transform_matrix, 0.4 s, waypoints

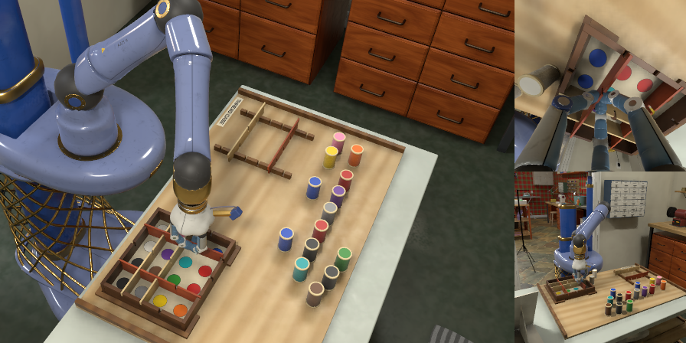R 451 -163 63, -3 1 -100, -1 -100 -1, 0, tips 0 -10 146, 5 4 145, -5 4 146. Base. Camera 849 -806 1172, -25 61 -75, 90 43 6
matrix: 1.000 -0.005 -0.026 0.451 -0.005 -1.000 0.007 -0.163 -0.026 -0.007 -1.000 0.063; gripper: 0.000; thumb: 0.000 -0.010 0.146; index: 0.005 0.004 0.145; middle: -0.005 0.004 0.146
base: 0.000 0.000 0.000

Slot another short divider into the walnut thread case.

matrix: 1.000 -0.005 -0.023 0.452 -0.005 -1.000 0.006 -0.162 -0.023 -0.006 -1.000 0.049; gripper: 0.034; thumb: 0.000 0.017 0.128; index: -0.024 -0.014 0.117; middle: 0.026 -0.015 0.116
